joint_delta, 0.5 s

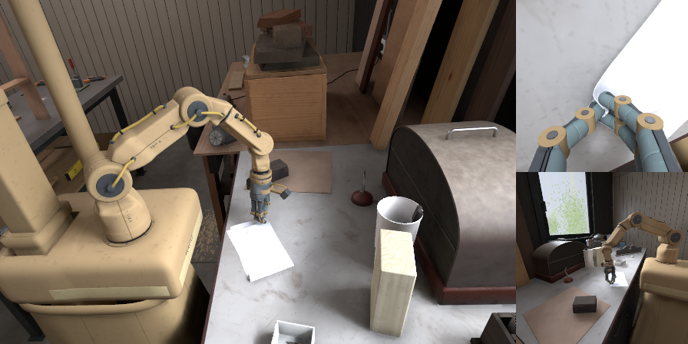R joints -32 58 84 -19 52 139, 356 169 21, -6 -11 -99, -45 -89 12, 0, tips 0 -4 123, 10 4 124, -10 3 124. Torso joints 526. Camera 436 -550 644, -9 84 -54, 99 5 -9

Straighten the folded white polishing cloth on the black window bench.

R499501499501499501516t500488499i500512499m500512499
